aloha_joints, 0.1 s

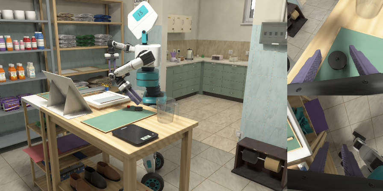R joints 94 46 -79 115 -81 102 138, 394 -180 178, -1 -1 -100, -92 -39 1, 34. L joints 50 104 -78 130 95 -106 21, 72 454 73, -70 9 -71, 13 99 0, 74. Torso joints 408. Base. Camera -92 2108 572, 8 -96 -26, -100 -8 1
[0.878, 1.811, -1.356, 2.271, 1.665, -1.854, 0.359, 0.58, 1.643, 0.794, -1.375, 2.005, -1.411, 1.782, 2.404, 0.27, 0.408, 0.000, 0.000, 0.000]

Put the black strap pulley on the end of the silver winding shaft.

[0.874, 1.806, -1.360, 2.266, 1.659, -1.847, 0.357, 0.58, 1.643, 0.794, -1.375, 2.005, -1.410, 1.782, 2.404, 0.27, 0.408, 0.000, 0.000, 0.000]
